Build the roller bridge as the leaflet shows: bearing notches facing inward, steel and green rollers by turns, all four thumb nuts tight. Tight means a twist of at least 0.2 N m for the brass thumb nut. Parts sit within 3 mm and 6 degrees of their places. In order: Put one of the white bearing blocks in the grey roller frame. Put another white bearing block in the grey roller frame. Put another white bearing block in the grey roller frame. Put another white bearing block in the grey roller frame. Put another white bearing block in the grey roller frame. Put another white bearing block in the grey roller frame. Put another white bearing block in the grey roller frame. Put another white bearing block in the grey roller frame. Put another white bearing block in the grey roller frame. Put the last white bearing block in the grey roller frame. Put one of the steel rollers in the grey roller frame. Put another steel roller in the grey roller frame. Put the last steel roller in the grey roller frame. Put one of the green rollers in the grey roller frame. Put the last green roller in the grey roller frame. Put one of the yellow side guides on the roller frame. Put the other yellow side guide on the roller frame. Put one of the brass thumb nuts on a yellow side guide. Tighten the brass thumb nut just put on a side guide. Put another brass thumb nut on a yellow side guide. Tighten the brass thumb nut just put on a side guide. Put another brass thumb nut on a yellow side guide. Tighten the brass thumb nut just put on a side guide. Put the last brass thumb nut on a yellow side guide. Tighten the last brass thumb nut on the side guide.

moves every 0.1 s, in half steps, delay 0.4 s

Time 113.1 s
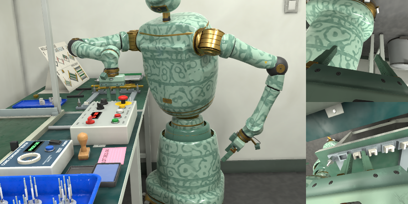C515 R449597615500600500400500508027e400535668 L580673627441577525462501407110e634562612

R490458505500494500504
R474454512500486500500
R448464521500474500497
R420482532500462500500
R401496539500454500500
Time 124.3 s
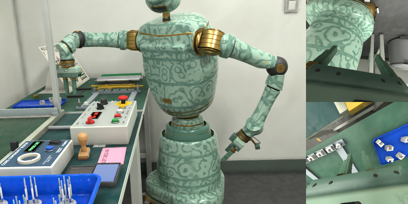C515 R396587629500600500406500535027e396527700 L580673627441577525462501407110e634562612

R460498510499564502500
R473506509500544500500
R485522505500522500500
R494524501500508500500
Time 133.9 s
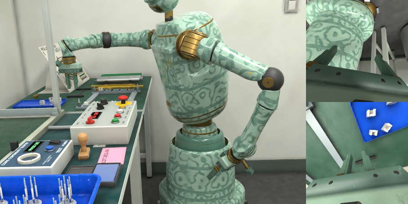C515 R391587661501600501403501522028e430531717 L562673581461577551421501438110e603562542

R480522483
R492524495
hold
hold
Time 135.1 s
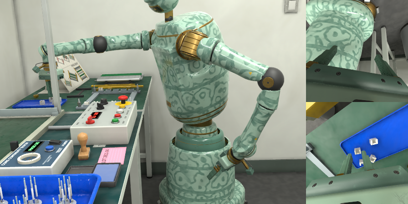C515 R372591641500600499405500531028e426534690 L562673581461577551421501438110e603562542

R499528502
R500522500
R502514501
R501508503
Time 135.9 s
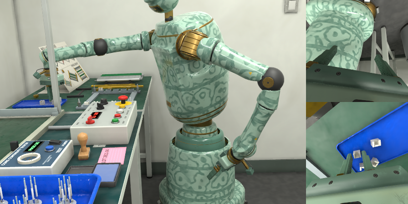C515 R372598642500600500406500533028e426538690 L562673581461577551421501438110e603562542

hold
hold
hold
hold
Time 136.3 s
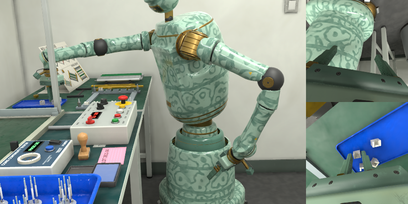C515 R372598642500600500406500533019e426538690 L562673581461577551421501438110e603562542

R502486501
R502470501
R504450505
R512438510
R529444526498496499500
R551464542499492497500e506472580
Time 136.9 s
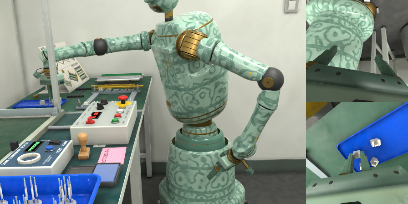C515 R372596642499600500406499533019e426538690 L562673581461577551421501438110e603562542

R574484559501490498500
R591496570501490498500
R596500576499488497500
R598500577500488496500
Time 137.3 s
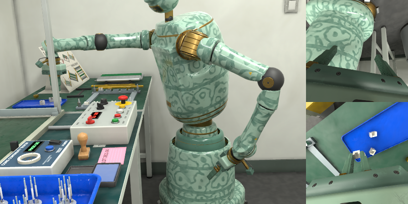C515 R376584646499600499405499531019e426532697 L562673581461577551421501438110e603562542

R598500577500488496500
R596500576500488496500
R596500576502488497500
R596502576502488497500
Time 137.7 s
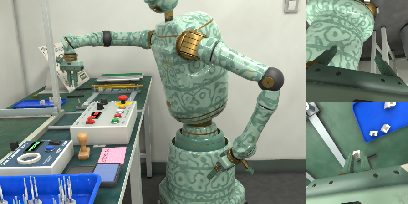C515 R395583661498600499403498523019e431529721 L562673581461577551421501438110e603562542

R589502572501488498500
R580504564501490498500
R560520548499492497500
R537536531
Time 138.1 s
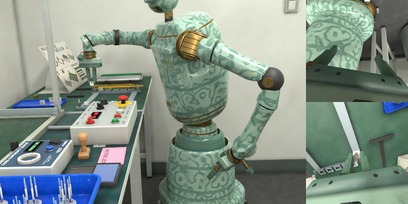C515 R416583678499600500401499514019e444529742 L562673581461577551421501438110e603562542

R517538514501498498500
R505530503
R502518501
hold
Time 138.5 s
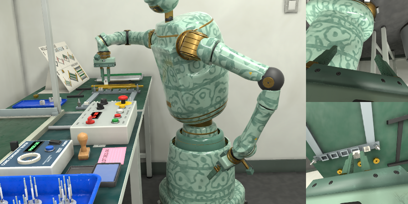C515 R431586690500600499400500508019e459531756 L562673581461577551421501438110e603562542

hold
hold
R500504500
R498510499
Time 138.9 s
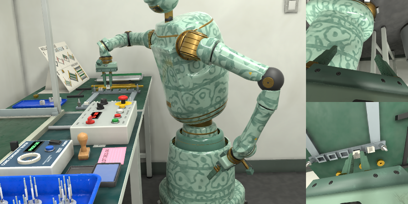C515 R432592692500600500400500507019e461533758 L562673581461577551421501438110e603562542

R500516500
R500516500
R500512500
R501510498
hold
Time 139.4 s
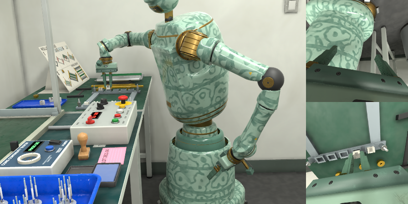C515 R432593692500600500400500507019e461533757 L562673581461577551421501438110e603562542

R502504501
hold
hold
R502504501500502500514
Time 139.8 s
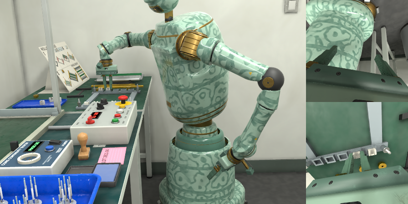C515 R432596691500600500400500507019e461534757 L562673581461577551421501438110e603562542

R502504501500502500508
R500502500
hold
R500488500
R500468500500498500500
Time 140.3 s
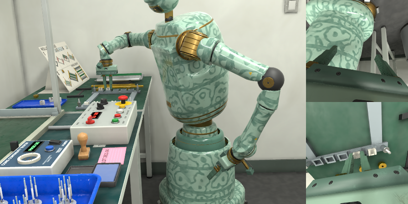C515 R432596692500600500400500508030e461534757 L562673581461577551421501438110e603562542

R489456491500492500495
R471456482500484500500
R447468468501472498500
R423486450501456498500e431492444
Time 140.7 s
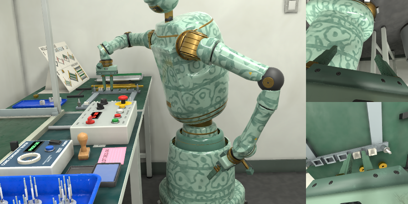C515 R432596692500600500400500508027e461534757 L562673581461577551421501438110e603562542

R406498439500446500500
R398500437499444502500
R396502436499442502500
R395500435499440502500
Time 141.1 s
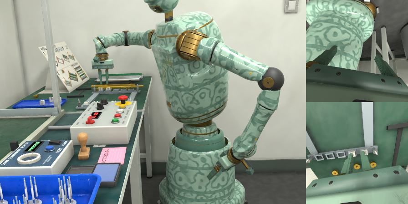C515 R426587687500600500400500495022e455532753 L562673581461577551421501438110e603562542

R395500435501442503500
R395500437500442504500
R405500441498446503500
R422500452500456504500
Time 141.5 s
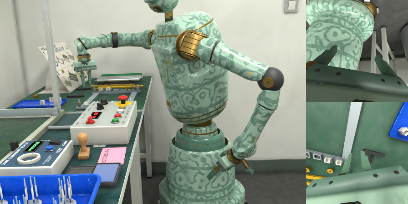C515 R404587673501600500411501454022e439533736 L562673581461577551421501438110e603562542

R448508466500470504500
R471522482501484503500
R487524494501494503500
R496514500
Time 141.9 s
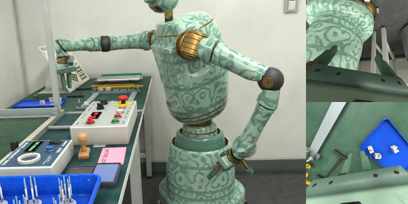C515 R381587659502600500439501421022e429536713 L562673581461577551421501438110e603562542

hold
hold
hold
hold
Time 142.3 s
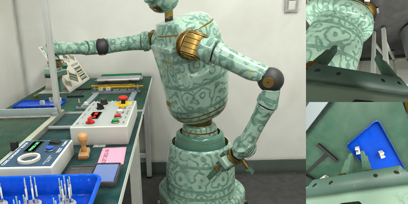C515 R374590653501600500451501413022e427539703 L562673581461577551421501438110e603562542

hold
R501500503
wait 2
R500498500
hold
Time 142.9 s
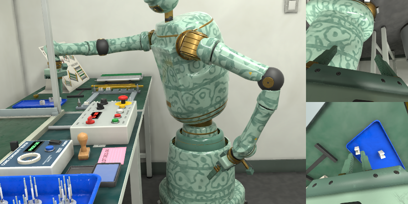C515 R374591653500600500451500413022e427540703 L562673581461577551421501438110e603562542

R500502500
R500512500500498500500
R500520500
R500526500
R500524500
R500518500
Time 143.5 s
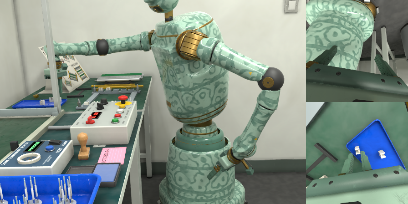C515 R373591654500600500451500413022e427540704 L562673581461577551421501438110e603562542

R502512501
hold
hold
R500498500
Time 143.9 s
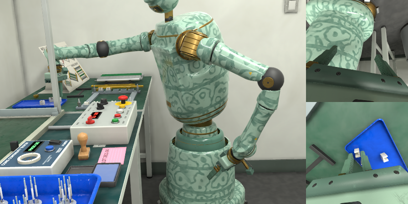C515 R373596654500600500452500412022e427543703 L562673581461577551421501438110e603562542

R500498500500500500485
R500500500
hold
hold
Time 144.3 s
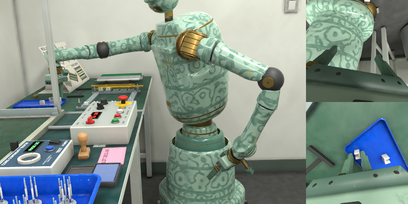C515 R373598654500600500452500412022e427543703 L562673581461577551421501438110e603562542

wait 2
R502488501
R502474501
R503452499500502500500
R506440499500506500500
R518446497500520500500
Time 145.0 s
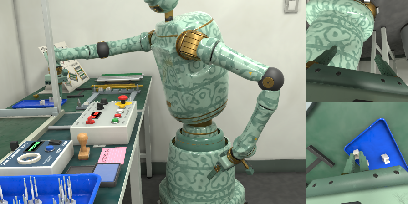C515 R373598654500600500452500412013e427543703 L562673581461577551421501438110e603562542

R534460498500538500500
R550478499498556499500
R565492499499570497500e509472541
R573500497499578497500
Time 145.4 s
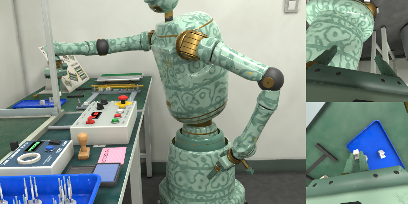C515 R374589654500600500450500413013e427539704 L562673581461577551421501438110e603562542

R576500496499582497500
R576500496499582497500
R574498495499582497500
R573498494499580497500
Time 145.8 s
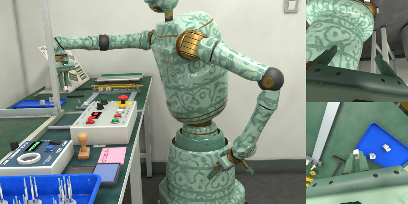C515 R384583654499600500420499440013e428533712 L562673581461577551421501438110e603562542

R574500495501580498500
R574500495501582498500
R574500495499582497500
R574500495498582499500
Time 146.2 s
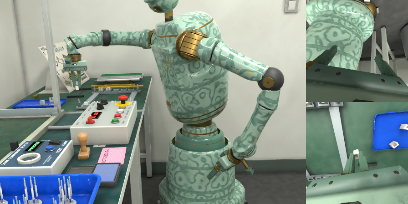C515 R401583653499600499400499498013e431527719 L562673581461577551421501438110e603562542

R574500495498580499500
R569500497499574497500
R559500497499566497500
R542500498501548498500
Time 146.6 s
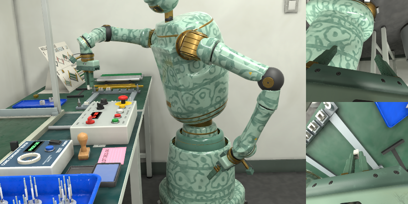C515 R417583652500600500418500557013e432521722 L562673581461577551421501438110e603562542

R527500498500528500500
R513500499500512500500
R504498500
hold
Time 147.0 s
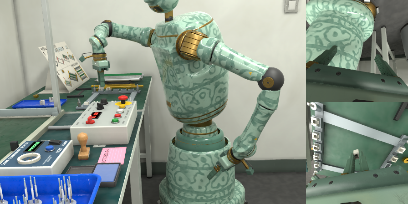C515 R432583652500600500461500592013e434515722 L562673581461577551421501438110e603562542

hold
B500500498
B500500490
B501500475
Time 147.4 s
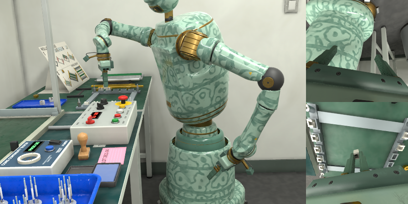C515 R436583652500600500473500596013e434513722 L562673581461577551421501438110e603562542

B501500459
B502500447
B502500439
B502500435
B502500438
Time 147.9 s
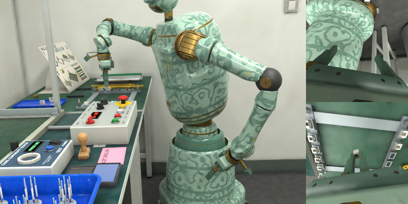C515 R437583656500600500476500597013e437513726 L560673581463577552419501441110e599562540

B501500446
B501499458
B501499473
hold
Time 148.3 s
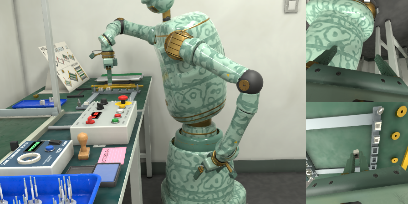C515 R440583676500600500494500600013e453513745 L548673580473577558410501457110e578562533

hold
hold
hold
R500504500
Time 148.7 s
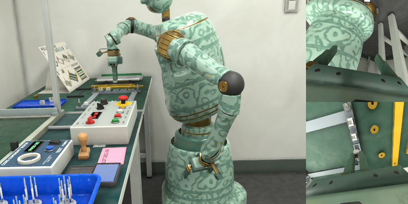C515 R444583691500600500507500600013e466513757 L539673581481577561405501469110e563562530

R501510498
R501518498
R500526500
R500532500
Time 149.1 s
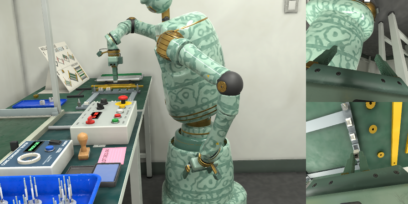C515 R445583691500600500507500600013e466513757 L539673581481577561405501469110e563562530

R501532498
R501524498
R501514498
R501510498
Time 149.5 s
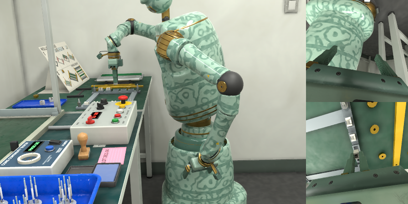C515 R444587691500600500507500600013e465515757 L539673581481577561405501469110e563562530

R500508500
R500510500
R500514500
R500512500
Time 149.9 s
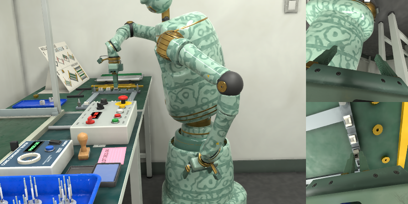C515 R445593690500600500507500600013e464519756 L539673581481577561405501469110e563562530

R500508500
hold
hold
R500506500498500499514
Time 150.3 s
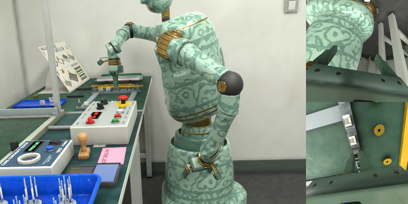C515 R444596690500600500507500600013e463521756 L539673581481577561405501469110e563562530

R500506500498500499508
hold
hold
hold
